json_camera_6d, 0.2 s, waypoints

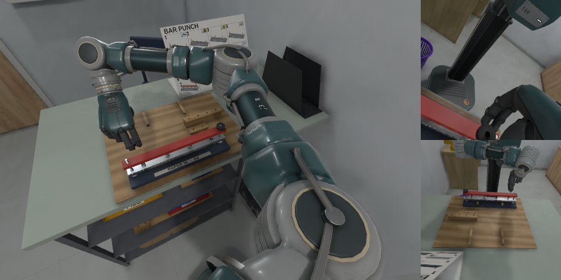R -214 0 522, 0 65 76, 34 71 -61, 21, tips 15 26 124, 24 62 126, 6 62 125, -10 43 56, -22 41 51. Base. Camera 1348, 0 -65 -76
{"arm": {"position": [-0.214, 0.000, 0.522], "rotation": [0.940, -0.260, 0.222, 0.342, 0.715, -0.610], "gripper": 0.021, "thumb": [0.015, 0.026, 0.124], "index": [0.024, 0.062, 0.126], "middle": [0.006, 0.062, 0.125], "ring": [-0.010, 0.043, 0.056], "little": [-0.022, 0.041, 0.051]}, "base": [0.000, 0.000, 0.000]}

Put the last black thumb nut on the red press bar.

{"arm": {"position": [-0.233, 0.024, 0.512], "rotation": [0.804, -0.452, 0.387, 0.595, 0.611, -0.522], "gripper": 0.006, "thumb": [0.017, 0.046, 0.118], "index": [0.022, 0.051, 0.122], "middle": [0.005, 0.054, 0.122], "ring": [-0.011, 0.043, 0.056], "little": [-0.021, 0.041, 0.051]}, "base": [0.000, 0.000, 0.000]}
